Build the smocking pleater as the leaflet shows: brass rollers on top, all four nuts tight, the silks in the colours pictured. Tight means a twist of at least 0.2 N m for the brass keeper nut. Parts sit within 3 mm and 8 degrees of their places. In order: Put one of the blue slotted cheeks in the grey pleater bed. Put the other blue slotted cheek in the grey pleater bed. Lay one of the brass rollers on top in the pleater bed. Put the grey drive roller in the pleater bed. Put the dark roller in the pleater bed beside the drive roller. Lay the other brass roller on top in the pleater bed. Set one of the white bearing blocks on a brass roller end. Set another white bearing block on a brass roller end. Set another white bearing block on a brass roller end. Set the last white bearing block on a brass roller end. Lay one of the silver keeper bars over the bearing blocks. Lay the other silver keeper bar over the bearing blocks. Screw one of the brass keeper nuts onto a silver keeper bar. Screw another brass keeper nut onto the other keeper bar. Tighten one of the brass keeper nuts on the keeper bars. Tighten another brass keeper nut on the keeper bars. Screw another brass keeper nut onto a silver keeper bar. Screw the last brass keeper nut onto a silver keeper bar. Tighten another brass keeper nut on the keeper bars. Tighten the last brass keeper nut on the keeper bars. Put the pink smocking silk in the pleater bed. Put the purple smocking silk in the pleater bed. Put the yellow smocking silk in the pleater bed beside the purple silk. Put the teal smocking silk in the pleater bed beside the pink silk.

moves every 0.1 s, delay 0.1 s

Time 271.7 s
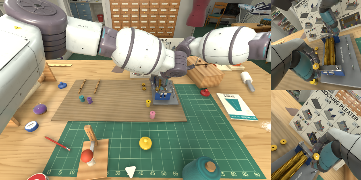C541 R552615429500600500468500595023t522535653i533578654m509579654e621526314 L533615388500600500544500410020t521465653i534424655m509424655e440521335 E500541

Rt500503500i500496500m500496500 Lt501491498i499505498m500503498
Rt500498500i500501500m500496500 Lt502479494i498509496m499506496
Ri500501500m500496500 Lt502477493i498511496m499507496
Rt500508498i499496499m500498499 Lt502479494i498511496
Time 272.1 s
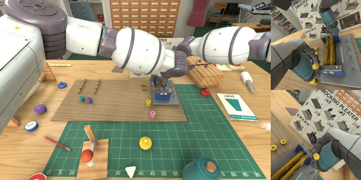C541 R552615429500600500468500595021t522535653i534576655m509576654e621526314 L533615387500600500544500410016t521463653i534426655m509428654e440521335 E500541

Rt501519495i499490497m499493496
Rt502524493i498488496m499491495
Rt502519495i499491497m500492497
Ri499491497 L500499500500507500500
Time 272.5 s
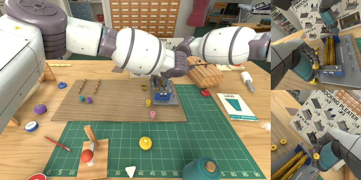C541 R552615429500600500468500595015t522538652i533574654m508574653e621526314 L533615387500600500544500410015t521462653i534426655m509428654e440521335 E500541

L500499500500517500500
Ri498491497m499493497 L499499500500523500500e477495497
Rt502521493i498490496m499492496 L499499500500525499500t501479494i498512496m500508497
Rt502524492i498488496m499490496 L500500501500525499500t500476492i498514495m500508496e475496496
